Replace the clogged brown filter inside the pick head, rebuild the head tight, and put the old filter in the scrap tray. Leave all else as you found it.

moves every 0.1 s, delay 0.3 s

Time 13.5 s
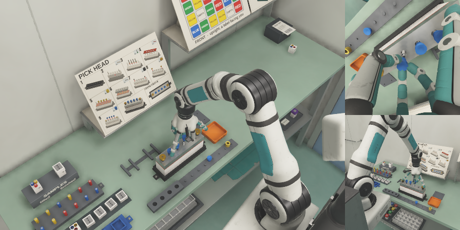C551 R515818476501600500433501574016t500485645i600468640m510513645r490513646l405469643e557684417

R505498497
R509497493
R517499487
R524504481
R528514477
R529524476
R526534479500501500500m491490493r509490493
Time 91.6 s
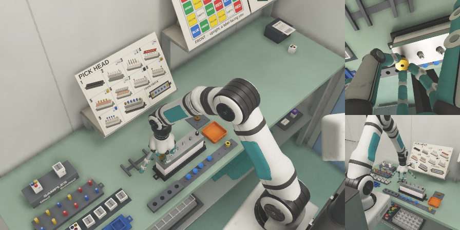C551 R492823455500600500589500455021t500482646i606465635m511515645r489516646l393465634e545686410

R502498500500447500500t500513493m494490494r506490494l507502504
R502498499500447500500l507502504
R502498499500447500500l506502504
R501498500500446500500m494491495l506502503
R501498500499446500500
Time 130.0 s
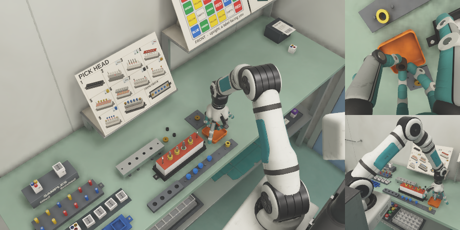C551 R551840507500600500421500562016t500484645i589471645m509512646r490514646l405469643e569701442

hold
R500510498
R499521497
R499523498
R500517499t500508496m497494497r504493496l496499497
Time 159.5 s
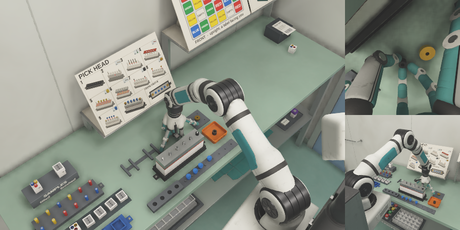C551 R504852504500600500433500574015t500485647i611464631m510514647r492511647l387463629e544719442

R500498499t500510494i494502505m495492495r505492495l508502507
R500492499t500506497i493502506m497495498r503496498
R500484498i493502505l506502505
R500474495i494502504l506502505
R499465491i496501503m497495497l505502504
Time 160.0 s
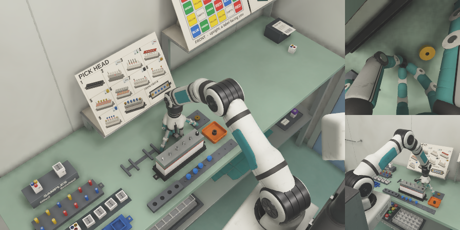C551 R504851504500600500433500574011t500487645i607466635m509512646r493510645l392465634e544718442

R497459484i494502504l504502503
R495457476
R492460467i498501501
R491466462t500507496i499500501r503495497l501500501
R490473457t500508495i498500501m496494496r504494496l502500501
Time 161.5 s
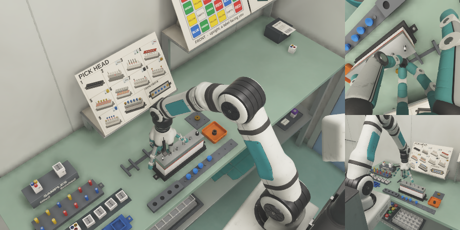C551 R492817457500600500433500574010t500487646i592470644m509512646r493509646l402468641e548684408

R501500499
hold
hold
R502504501
R503508501
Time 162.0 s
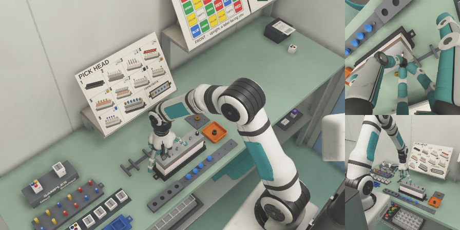C551 R492817455500600500433500574011t500487646i589471645m509512646r493510646l402468641e548684408

R503508501
R502506500
R501505500
R501503500
R501501500
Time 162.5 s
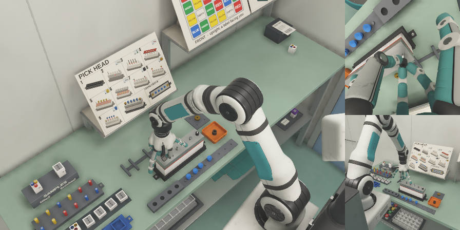C551 R492821456500600500433500574011t500487646i589471645m509512646r493510646l402468641e547685409

hold
hold
hold
R501504500
R502509500m497496498r502495497
R502510500
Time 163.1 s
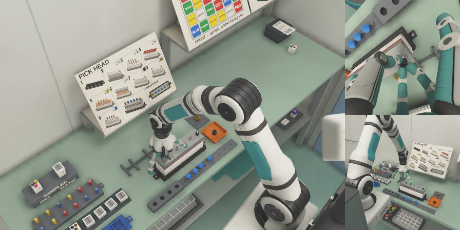C551 R492822456500600500433500574011t500487646i589471645m509512646r493510646l402468641e546686410

R501508500t500505498m497497498r502496498
R501505500t500502499m499499499r501499499l499500500
R501503500t500499500m501500500r500501500
hold
R501500500t500499500m501501500r500501500
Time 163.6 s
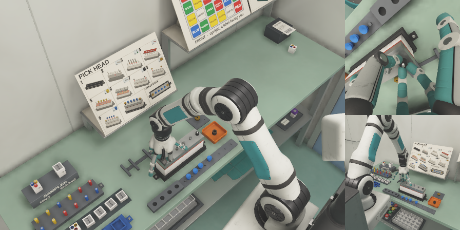C551 R492826456500600500433500574011t500486646i589471645m509512646r493510646l402468641e544688411

Rr499501500l501500501
Rt500497500m502503500r498503500
Rt500494499i508498496m503504500r496505500l496498497
Rt500495500i515496491m502503500r496505500l492498494
Ri518494488l491497493
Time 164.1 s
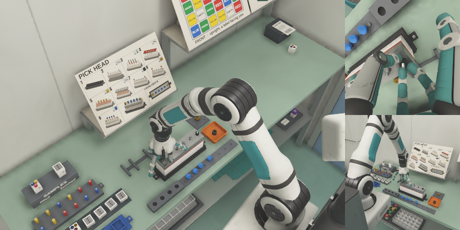C551 R492827456500600500433500574015t500484646i589471645m510514646r492511646l402468641e544688412

R502498500t500498501i514495490m501501501r498503501l493498495
R502490503t500495500i510497492m503504500r496505500l490497492
R502482508t500495500i507498495r496505500l493498494
R502480523m502504500r497504500
R503484538i503499498l497499497
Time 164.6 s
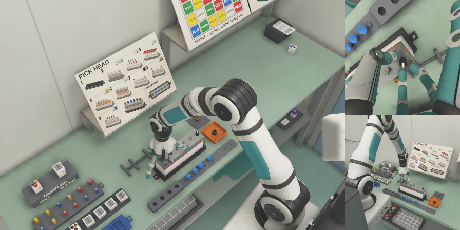C551 R492825456500600500433500574027t500478647i608465633m513517647r488517646l393465634e545687411

R504493546
R504502548
R504510547l498499498
R504517544l497499497
R503525539
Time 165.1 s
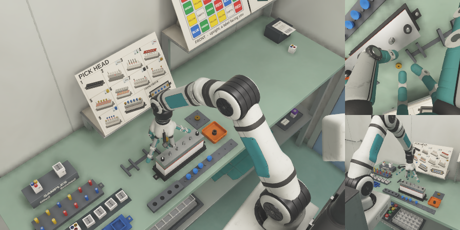C551 R493820475500600499433501574036t500474646i612464630m515521646r485521646l389464631e546691419

R502531533
R502537524
R502540515
R502533507
R501523502
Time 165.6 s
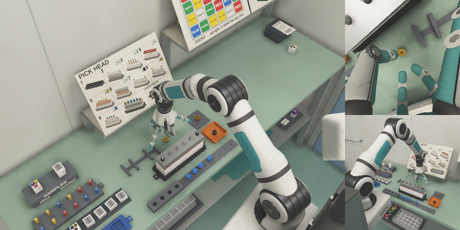C551 R494835495500600499433501574036t500474646i612464630m515521646r485521646l388464630e542707433

R500511500
hold
hold
hold
R501504499
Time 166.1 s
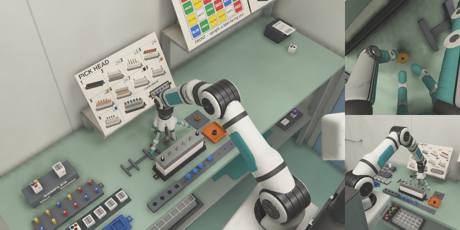C551 R494846497500600500433500574036t500474646i612464630m515521646r485521646l388464630e540715437

R501509499
R501510499
R501508499t500501500m499499500r500499500l499500499
R501507499t500505500m497496500r502497500
R501505500
Rt500505500m497496500r503497500l498499498
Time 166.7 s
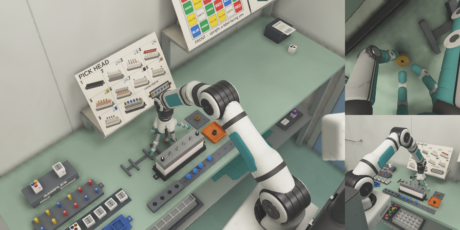C551 R494850497500600500433500574036t500474646i612464630m515521646r485521646l388464630e539717438

R501500499t500505500m497496500r503497500
Rm498496500r503497500
Rt500499500m500499500r502496500
Rt500504497i501500499m498496497r501498498l500500499
Rt500509495i498501502m495492495r504495496l503501502
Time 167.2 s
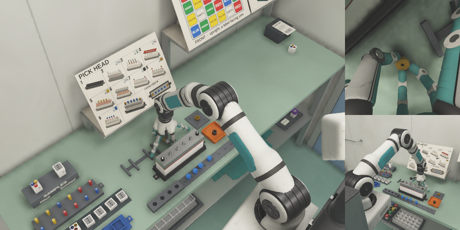C551 R494852497500600500433500574025t500480647i612464630m512517647r488517646l388464630e539718438

R501498500t500512494i494502505m494492495r504495496l506502505
R501492500t500510495i492502506l506502505
R501484500500498500500i493502506l505502504
R501473499500490500500i494502505
R501463498500482500500i494502504l501500501
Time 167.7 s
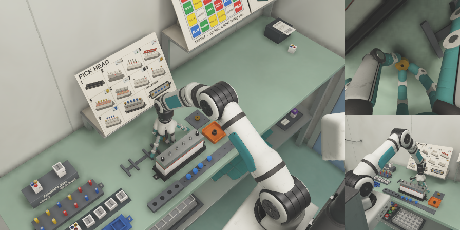C551 R494851497500600500433500574021t500482646i608465634m511515646r489515645l395466636e539717438

R500454495500475500500i496502503m494491495r505494496
R500449492500470500500t500511494i498501501m494490494r506493496
R500447489500466500500t500512493i497501502m493489493r507492495
R500449485499463500500t500513493
R500452480499459500500i496501502m492489493l501501500
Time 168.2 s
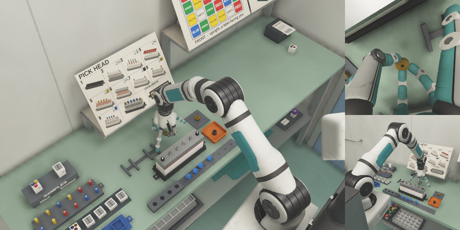C551 R494833496500600500414500551021t500482646i599468640m511515646r489515645l400467640e543704432

R500455475500455500500
R499461470500452500500l502501501
R499469467500451500500i497501501l505502503
R499479466500451499500i497501502l507502504
R499487466500451499500
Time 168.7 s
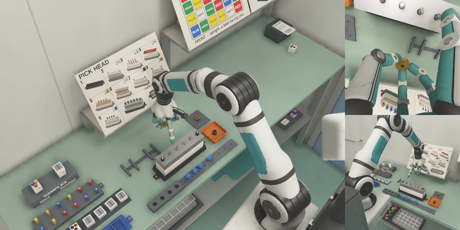C551 R493807485499600500403500477021t500483645i594469643m510515646r489515645l401468640e550688418

R499496466499450500500i497501501
R500503467499450500500i499500500l503501501
R500511471499450500500
R500518475499451500500i499500500r508493495l502501501
R500525480500453501500
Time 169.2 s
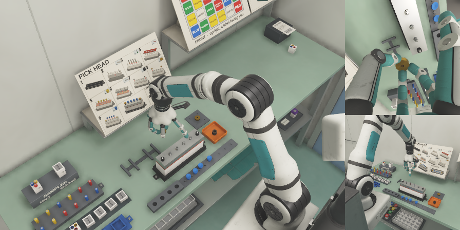C551 R492800467500600500460500408021t500483645i590471645m510515646r489515645l408470644e554681407

R500528485500456501500
R501524491500465500500
R502517496500476500500
R502511498500486500500
R502507499500492501500
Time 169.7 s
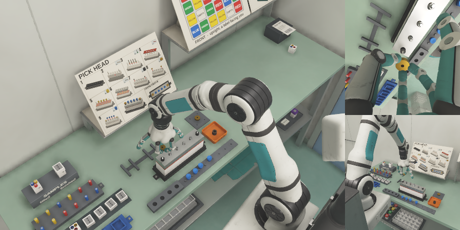C551 R492812456500600500544500410021t500483645i589471645m511515646r489515645l410471645e550682407

R501502500500496501500t500510495m493491494r506494496l501500500
Rt500508496m494492495r505496497
R501499500
hold
R501500500
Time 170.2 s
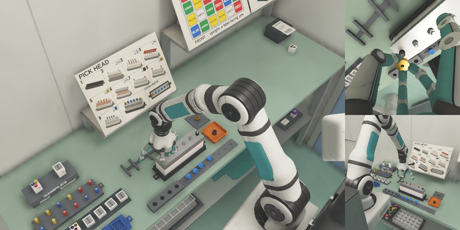C551 R492817455500600500561500421021t500482646i589471645m511515646r489515645l411471645e548684408

R501503501
R501508501
R501509501
R501507500
R501504500
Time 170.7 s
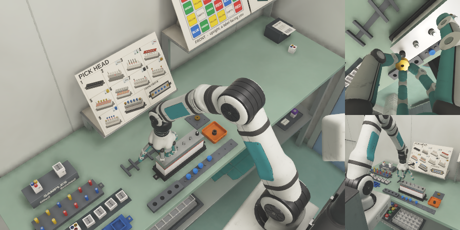C551 R492819455500600500561500421021t500482646i589471645m511515646r489516645l411471645e547684409

R501503499
hold
Rt500509495r505495497
Rt500508496r505496497
hold
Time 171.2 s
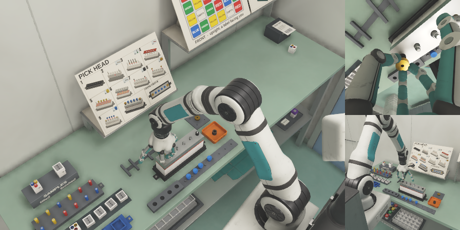C551 R492822455500600500561500421021t500482646i589471645m511515646r489516645l411471645e546686410

hold
R501501500
R501502500
R501503500
R502502500
hold
R501500500t500510495m493491494r506494496
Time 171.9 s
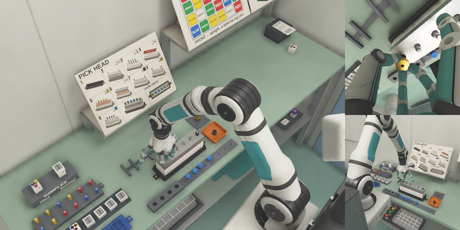C551 R491823455500600500561500421021t500482646i589471645m511515646r489516645l411471645e545686410

Rt500508496m494492495r505495497
hold
R501500500500503500500t500510495m492490494r506494496
R501500500500522500500t500511494m491489493r507492495
R501500500500542500500t500512493
R501500500500551500500
R501500500500553500500
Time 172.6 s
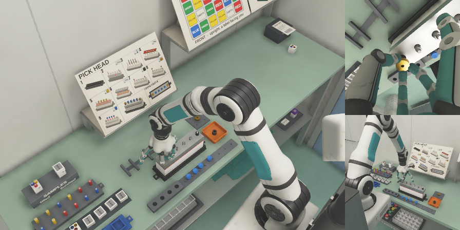C551 R492823455500600500556500417021t500483646i589471645m511516646r490516645l411471645e545686410

R501499500500554500500
R501499500500554500500
R501500500500553500500
R501500500500553500500
R501500500500553500500
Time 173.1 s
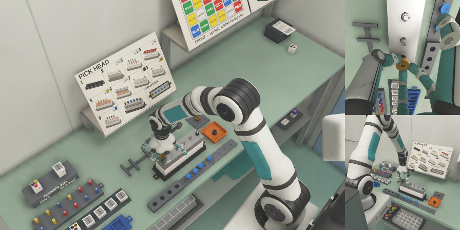C551 R492823455500600500465500406021t500483645i589471645m511516646r490516645l411471645e545686410

R501500500500553500500m490489492
R501499500500553500500
R500499500500554500500
R500500501500554500500
R501500501500553500500
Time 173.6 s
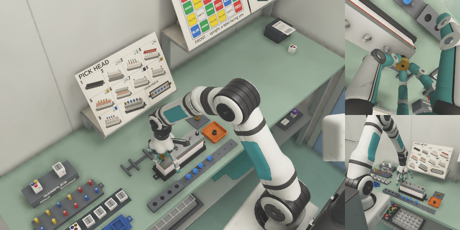C551 R492823455500600500402500478021t500483645i589471645m511515646r490516645l411471645e545686410

R501499501500553500500
R501499501500553500500
R501500501500553500500
R501500501500554500500
R501499501500554500500
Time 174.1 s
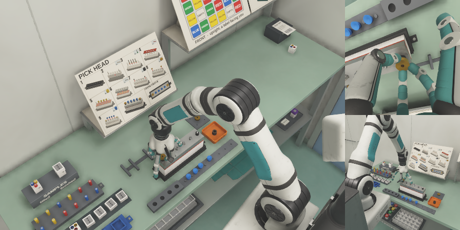C551 R492823455501600500429501570020t500482646i589471645m511515646r490515645l411471645e545687410

R501499501501553500500
R501499501501553500500
R501499500500553501500
R502500500500553501500
R502500501500553500500
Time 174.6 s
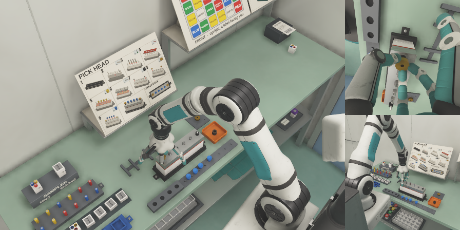C551 R492823455501600500521500598020t500482646i589471645m511515646r489515645l411471645e545687410

R501499500500553499500
R501499500500554500500
R501500500500554500500t500511494m492491494r507494495
R502500500500553500500t500505498m496496498r503497498
R501500500500553500500t500499500m501500500r500499500
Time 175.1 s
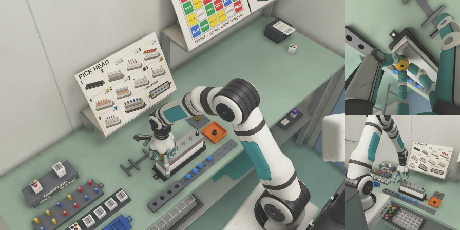C551 R491823455500600499593500536020t500483645i589471645m510515646r489515645l411471645e545687410

R501500500500539500500r499500500
R501500500500518500500t500499500m500500499r499500500
Rt500499500m500501500r499501500
Rt500498500m500502500r499501500
Rt500495500m501504500r498503500
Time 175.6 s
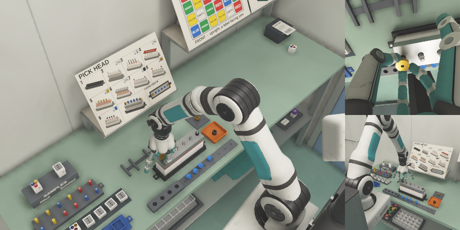C551 R492824455500600499589500454024t500481646i589471645m512516646r488516646l411471645e545687410

Rt500497499r498503499
R502499500500492500500t500498500r499502500
R502499500500472500500t500498500i511497494m502501500r499501500l489496494
R501499500500454500500t500498501i513496492r499501501l487496492
R501499500500447500500t500498501i517495490m502501501l487496492
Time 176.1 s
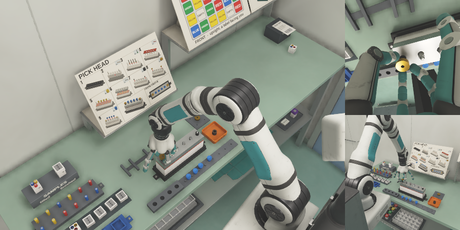C551 R491824455500600499589500454031t500477645i589471645m513520646r486519645l411471645e545687410

R501499500500447500500i514495490r499501501l488496491
R501499500500447501500i511496492l491497494
R501499500500447501500l493498495
R502499500500447500500l495498496
R502499500500447500500i504499496l496499496
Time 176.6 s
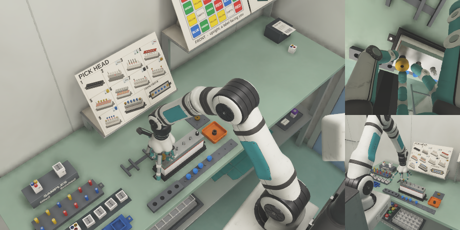C551 R491824455500600500593500538035t500475646i608465633m515521647r485520646l396466636e545687410

R501499500500447501500
R501499500500447501500
R502499500500447500500i503499497
R502499500500447500500l500499500
R501499500500447500500l500500501
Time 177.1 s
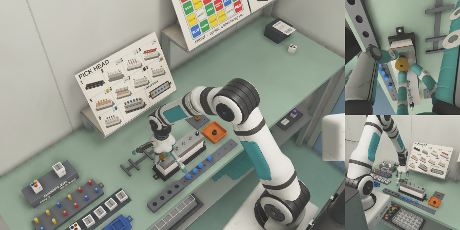C551 R491824455500600500519500598035t500474647i610464631m515521647r485521647l388464630e545686410

R501499500500447500500
R501500500500447500500l500500501
R501500500500447500500
R501499500500447500500
R501499500500447500500l499500499
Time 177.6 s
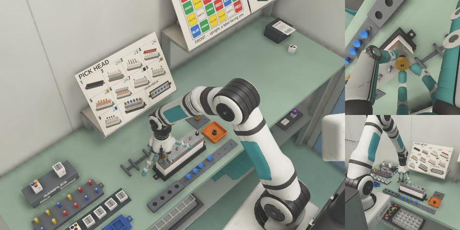C551 R492823455500600500428500569035t500474647i611464631m515521647r485521647l387463629e545687410

R502499500500447500500
R502499500500447500500
R501499500500447501500
R501499500500447501500l497499497
R502499500500447500500
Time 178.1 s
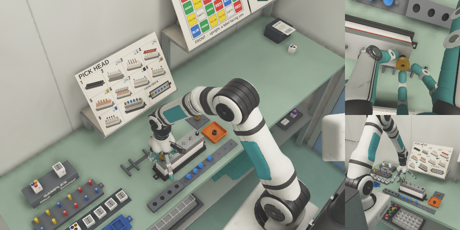C551 R492824455500600500403500477035t500474647i611464631m515521647r485521647l389464631e545687410

R502499500500447500500
R501499499500447500500t500502500i502500498m498498500r501498500l499499499
R501499499500447500500t500505500m497495500r503496500
R501499500500447500500
R501499500500447501500t500505500i502499498m496495500r503496500l499500499
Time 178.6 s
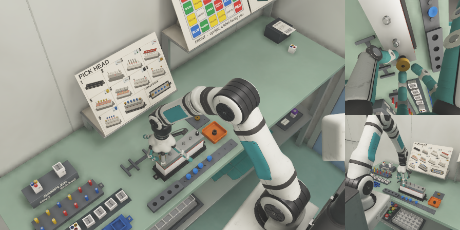C551 R492824455500600499466500406035t500474647i611464631m515521647r485521647l388464630e545687410

R501499500500449501500m498498500
R502499500500467500500t500503498i502499498m497497498r502497498l500501500
R501499500500487500500t500507496i499500501m495493495r504494496l502501502
Rt500512493i495501504m493490493r508490493l505501504
Rt500511494i493502506m494491494r507492494l506502505
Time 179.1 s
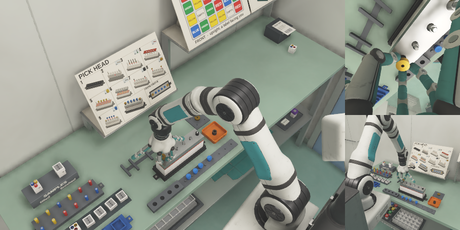C551 R492824455500600500557500418024t500481647i611464631m512517648r488516647l388464630e545687410

R501499501500503500500t500507496i493502506m496494496r506495496l507502505
R501499500500521500500i494502505l505502503
R501498500500541500500i495502504
R502498500500551500500t500508496m493493496r505493496l499500500
R502498500500553500500t500510494m492492494r505491495
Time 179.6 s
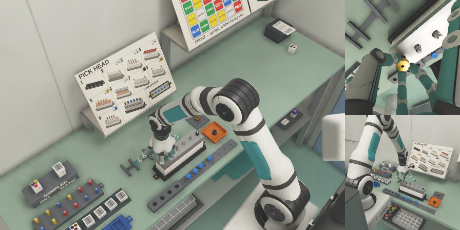C551 R492824455501600500557499418021t500482645i604466637m511515646r488515646l399467639e545687410

R502498500500553500500t500511494m491492494r506490495l497499498
R501499500500553500500i499500501
R501499500500553500500l501500500
R501498500500553500500r506491494l501500500
R501498500500554500500
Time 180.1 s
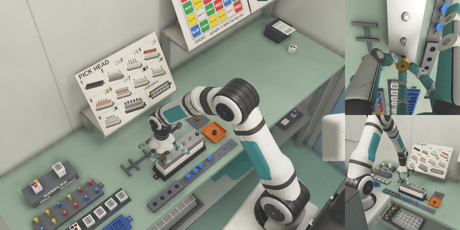C551 R492824455500600499466499406021t500482645i601467640m512515646r489515646l400468640e545687410

R501499500500554500500m491492494l504501502
R501498500500553500500t500512494l505502503
R501498500500553499500
R501499500500553500500l505502502
R501499500500553500500
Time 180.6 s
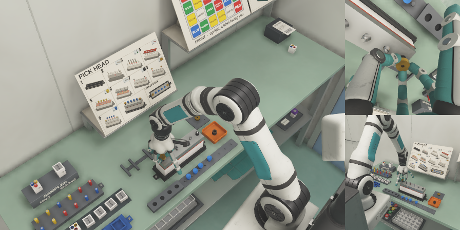C551 R492824455500600500402500478020t500482645i599467640m512515646r489515645l403468641e545687410

R501498500500553500500
R501498500500553500500l503501501
R501498500500554500500
R501499501500554500500
R501499501500553500500
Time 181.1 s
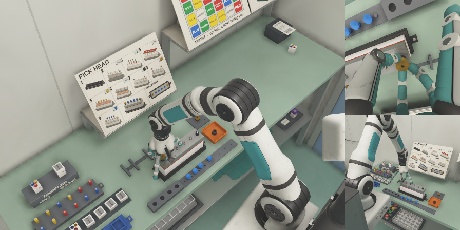C551 R492824455500600500428500569020t500482645i599467640m511514646r489515645l409471644e545687410

R501498500500553500500
R501498500500553500500
R501499501501553500500
R501499501501554500500
R501498500500554500500
